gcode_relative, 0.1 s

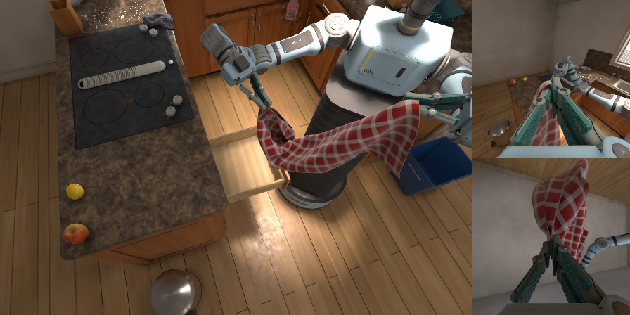R 483 -297 1385, 38 86 -34, -92 40 0, 3. L 479 7 1553, 7 -98 -21, -99 -10 13, 2. Camera 923 -159 1970, -39 -20 -90, -45 89 0

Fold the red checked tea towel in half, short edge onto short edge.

T1 G91 G1 X0.0 Y0.0 Z0.0 A0.0 B0.0 C0.0 S0.3
T2 G91 G1 X0.0 Y0.0 Z0.0 A0.0 B0.0 C0.0 S0.0
